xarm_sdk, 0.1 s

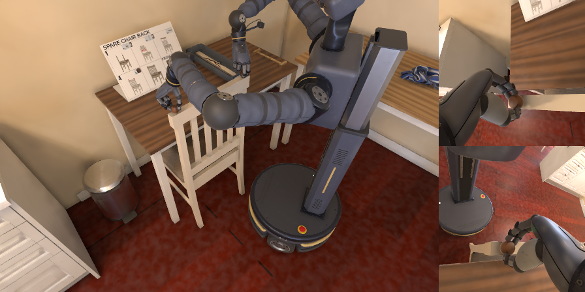R 393 -79 973, 11 -17 -98, -58 79 -20, 22, tips 14 27 124, 24 65 125, 6 65 125, -10 43 56, -22 42 51. L 559 263 973, -21 0 -98, -98 -5 21, 23, tips 15 -28 124, 24 -65 126, 6 -65 126, -10 -42 56, -22 -42 51. Base. Camera 52 943 1641, 28 -61 -74, -92 -40 -2
right.set_servo_cartesian([393.0, -78.7, 973.0, -168.5, -0.4, -144.1])
right.set_gripper_position(199)
right.move_thumb(13.8, 27.4, 123.9)
right.move_index(24.4, 64.9, 125.1)
right.move_middle(6.3, 64.9, 125.3)
right.move_ring(-9.9, 42.6, 55.8)
right.move_little(-22.0, 41.8, 51.0)
left.set_servo_cartesian([558.7, 262.7, 973.4, 168.1, 0.5, -87.2])
left.set_gripper_position(199)
left.move_thumb(14.6, -27.6, 123.9)
left.move_index(23.6, -65.4, 125.6)
left.move_middle(5.7, -64.9, 125.5)
left.move_ring(-10.3, -42.0, 56.1)
left.move_little(-22.0, -42.2, 50.9)
base.move(0.0, 0.0, 0.0)

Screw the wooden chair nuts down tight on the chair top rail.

right.set_servo_cartesian([393.5, -80.5, 971.9, -168.5, 0.1, -171.1])
right.set_gripper_position(68)
right.move_thumb(17.9, 44.4, 118.9)
right.move_index(22.9, 56.6, 122.4)
right.move_middle(5.9, 55.8, 121.3)
right.move_ring(-9.9, 42.8, 55.4)
right.move_little(-21.3, 41.0, 51.9)
left.set_servo_cartesian([557.6, 260.3, 973.2, 168.3, 0.0, -113.2])
left.set_gripper_position(71)
left.move_thumb(17.1, -44.8, 118.8)
left.move_index(22.2, -55.1, 122.7)
left.move_middle(5.7, -55.0, 121.5)
left.move_ring(-10.5, -42.1, 56.2)
left.move_little(-21.6, -42.2, 50.7)
base.move(0.1, 0.0, 0.0)
